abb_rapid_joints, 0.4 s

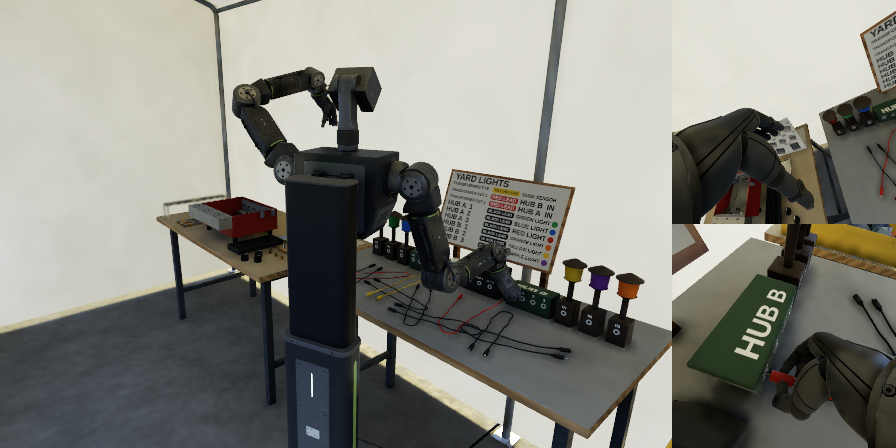R joints 7 11 18 86 -14 -79 112, 471 -443 859, 51 9 -85, -43 -84 -34, 3, tips 11 26 90, 16 45 93, 6 38 53, -8 36 47, -18 35 42. L joints -8 131 34 97 117 -70 29, 479 305 1446, 0 0 -100, -100 0 0, 81, tips 13 10 103, 18 -89 104, 3 -90 105, -11 -90 102, -24 -88 86. Torso joints 870. Base. Camera -1125 -606 1570, 84 46 -28, 48 -88 0
T_ROB_R: MoveAbsJ [7.2,10.7,17.7,86.0,-13.7,-79.4,111.9], vmax, fine, tool0;
T_ROB_R: g_MoveTo 2.7;
T_ROB_R: Set_thumb [11.4,26.4,90.4];
T_ROB_R: Set_index [15.5,45.2,92.8];
T_ROB_R: Set_middle [5.5,38.1,52.9];
T_ROB_R: Set_ring [-8.4,35.8,46.8];
T_ROB_R: Set_little [-18.5,35.1,42.3];
T_ROB_L: MoveAbsJ [-8.3,131.0,34.5,96.9,116.8,-70.2,29.3], vmax, fine, tool0;
T_ROB_L: g_MoveTo 80.6;
T_ROB_L: Set_thumb [12.7,10.4,103.3];
T_ROB_L: Set_index [17.7,-89.1,104.2];
T_ROB_L: Set_middle [3.3,-89.5,105.2];
T_ROB_L: Set_ring [-10.6,-90.1,102.1];
T_ROB_L: Set_little [-23.6,-87.9,85.7];
Set_torso [870.3];
Set_base [0.0,0.0,0.0];

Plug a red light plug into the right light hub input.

T_ROB_R: MoveAbsJ [8.2,10.9,17.5,84.8,-13.8,-79.1,111.9], vmax, fine, tool0;
T_ROB_R: g_MoveTo 0.0;
T_ROB_R: Set_thumb [13.4,38.7,84.1];
T_ROB_R: Set_index [19.0,30.7,82.4];
T_ROB_R: Set_ring [-8.6,36.0,47.5];
T_ROB_R: Set_little [-18.2,35.1,42.2];
T_ROB_L: MoveAbsJ [-8.5,131.1,34.5,96.7,116.8,-70.1,29.2], vmax, fine, tool0;
